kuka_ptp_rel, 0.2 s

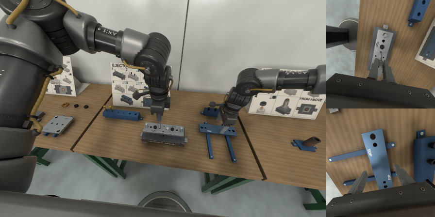R joints 109 34 -124 105 -64 9 -109, 519 -283 72, 0 0 -100, 100 -5 0, 76. L joints 118 8 -107 110 -68 22 99, 450 51 191, 0 0 -100, 100 -5 0, 13. Torso joints 731. Base. Camera 131 7 579, 69 6 -72, 9 -100 0

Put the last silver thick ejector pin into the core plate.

L: PTP_REL {A1 -0.46, A2 -0.03, A3 -0.19, A4 0.10, A5 0.12, A6 -0.55, A7 0.07}
L: GRIP(10.6)
